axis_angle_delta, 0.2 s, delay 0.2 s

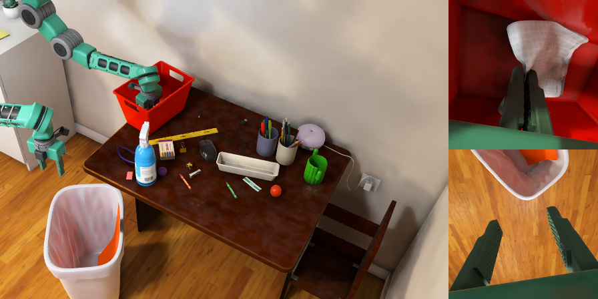R 410 -228 915, 0 0 -100, 99 17 0, 59. L 422 322 801, -16 21 -96, 15 97 19, 3. Base. Camera 1394 -973 2184, -30 64 -70, 87 48 7

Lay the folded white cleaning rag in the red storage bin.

right position: 0.0 0.0 0.0; rotation: 0.69 0.42 0.58 0.1
left position: -0.4 -2.6 -2.3; rotation: -0.99 0.13 0.08 11.8; gripper: 0.0
base: 0.0 0.0 0.0
